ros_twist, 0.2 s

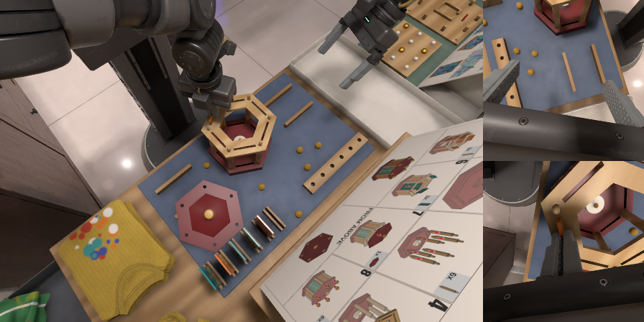R 366 -17 167, 1 0 -100, 87 49 1, 3. L 493 251 230, -15 -54 -83, -89 45 -13, 110. Base. Camera 666 -186 703, -28 23 -93, 67 74 -1

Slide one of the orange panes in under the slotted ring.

right_twist: {linear: {x: 0.000, y: 0.001, z: -0.009}, angular: {x: 0.00, y: 0.00, z: 0.00}}
right_gripper: {position: 0.000}
left_twist: {linear: {x: 0.000, y: 0.000, z: 0.000}, angular: {x: 0.00, y: 0.00, z: 0.00}}
left_gripper: {position: 0.110}
cmd_vel: {linear: {x: 0.000, y: 0.000}, angular: {z: 0.00}}
